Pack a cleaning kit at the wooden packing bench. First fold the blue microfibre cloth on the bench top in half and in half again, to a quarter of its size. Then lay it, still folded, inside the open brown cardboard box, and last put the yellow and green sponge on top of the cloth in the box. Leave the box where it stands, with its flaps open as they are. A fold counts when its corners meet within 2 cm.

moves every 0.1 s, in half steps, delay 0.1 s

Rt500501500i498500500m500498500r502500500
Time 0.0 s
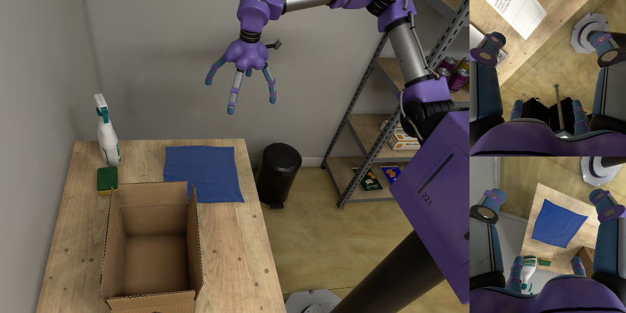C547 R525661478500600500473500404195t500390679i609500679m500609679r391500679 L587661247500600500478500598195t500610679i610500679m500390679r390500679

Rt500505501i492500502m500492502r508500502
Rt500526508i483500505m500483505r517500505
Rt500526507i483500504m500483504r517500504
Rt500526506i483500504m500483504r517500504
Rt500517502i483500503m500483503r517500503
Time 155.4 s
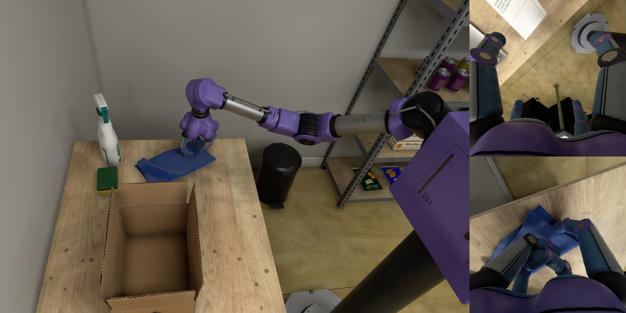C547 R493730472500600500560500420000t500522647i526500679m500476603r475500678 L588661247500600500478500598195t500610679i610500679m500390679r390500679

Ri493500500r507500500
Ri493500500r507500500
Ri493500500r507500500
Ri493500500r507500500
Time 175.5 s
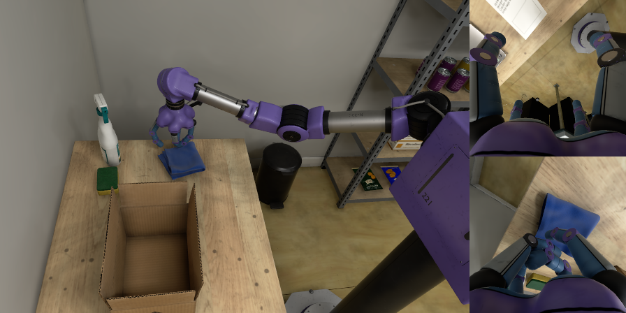C547 R473722468504600499505499400000t500523645i505500675m500476602r440500679 L587661247500600500478500598195t500610679i610500679m500390679r390500679

R499536501t500505493
R500528503t500505494
R500518500t500505494
R500514500
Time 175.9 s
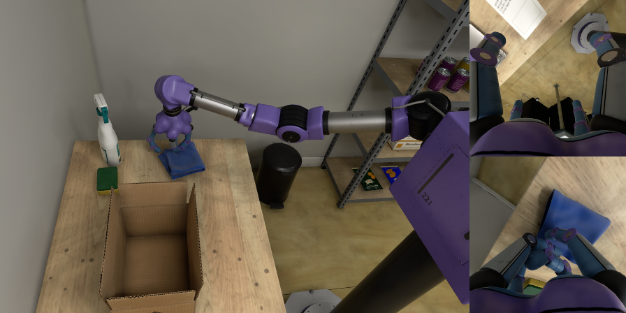C547 R473729468504600500506500400000t500522646i505500675m500475601r440500679 L587661247500600500478500598195t500610679i610500679m500390679r390500679

hold
Rt500506492
Rt500506491
Rt500506492
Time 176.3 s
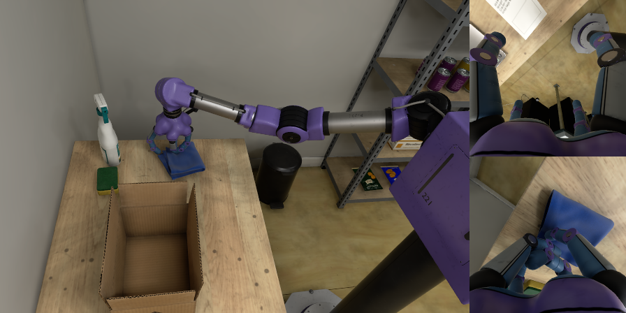C547 R473730468504600500506500400000t500523645i505500675m500476601r440500679 L588661247500600500478500598195t500610679i610500679m500390679r390500679

Rr511500500
Rt500505493r507500502
Rt500505493r507500502
Rt500505494r507500502
Rr507500502
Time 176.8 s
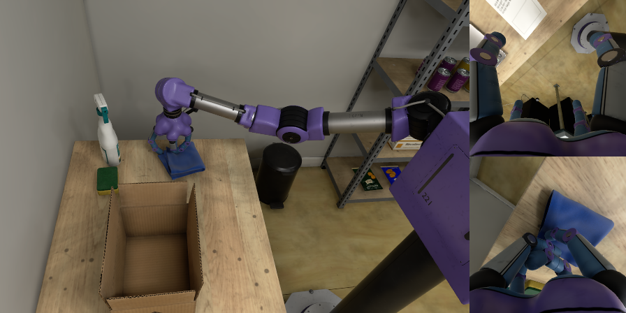C547 R473730468504600500506500400000t500522646i505500675m500475601r448500681 L588661247500600500478500598195t500610679i610500679m500390679r390500679

Rr507500502
Rt500506491r507500501
Rr507500501
Rr507500501
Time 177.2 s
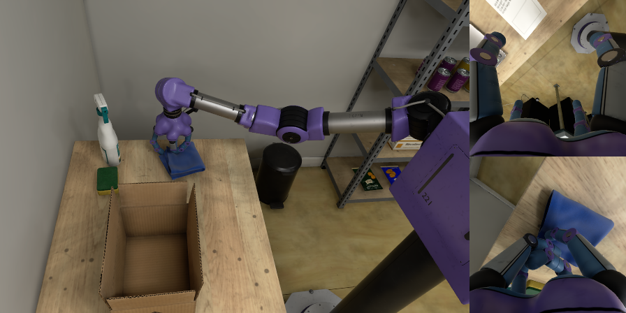C547 R473730468504600500506500400000t500523645i505500675m500476602r456500683 L588661247500600500478500598195t500610679i610500679m500390679r390500679

Rr507500501
Rt500505494r507500501
Rr507500501
Rt500505494r508500500
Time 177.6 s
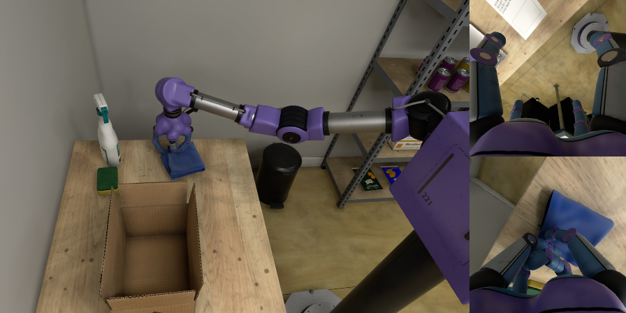C547 R472729468503600500506500400000t500523646i505500675m500475601r463500684 L588661247500600500478500598195t500610679i610500679m500390679r390500679

Rr509500499
Rr511500498
Rt500506491r511500497
Rr512500496
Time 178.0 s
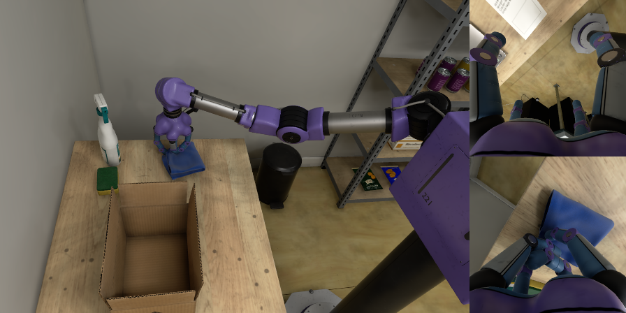C547 R473729468503600500506500400000t500522646i505500675m500476602r473500684 L588661247500600500478500598195t500610679i610500679m500390679r390500679

Rr512500496
Rt500505493r512500496
Rt500505494r512500496
Rt500505493r512500495
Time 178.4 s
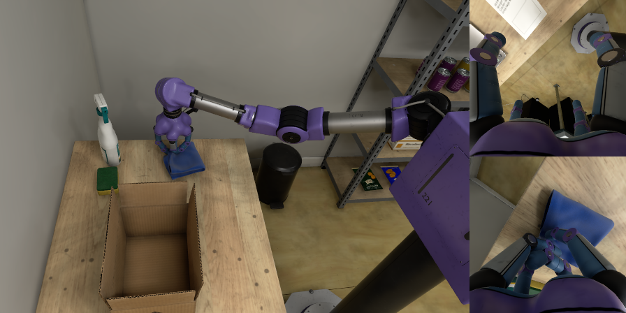C547 R472729468503600500506500400000t500523645i506500676m500476602r480500682 L588661247500600500478500598195t500610679i610500679m500390679r390500679

Rt500506491r513500494
Rr513500494
hold
hold
R501504501500500506500
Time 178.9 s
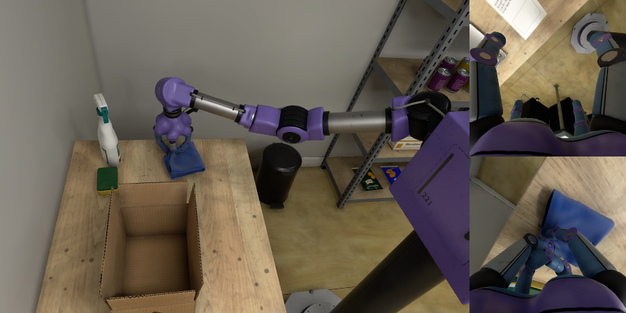C547 R472729468503600500506500400000t500523643i507500676m500476601r483500681 L588661247500600500478500598195t500610679i610500679m500390679r390500679

R503504500500500514500t500505493
R504504502499500517500t500505494
R504504502499500517500t500505494
R503504500498500515500
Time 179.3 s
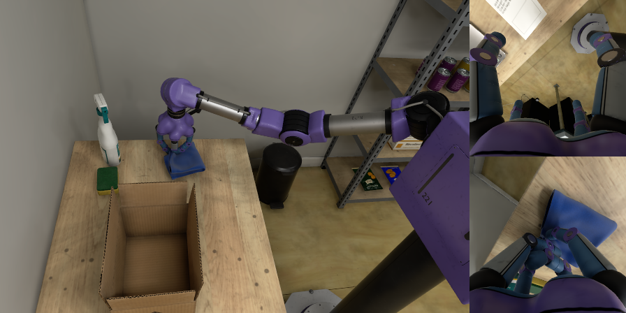C547 R473729468494600500506500400000t500523644i508501676m500476601r484500681 L588661247500600500478500598195t500610679i610500679m500390679r390500679

R503504500498500515500t500506491
R501504499498500510500t500505491
hold
R500504500t500505492
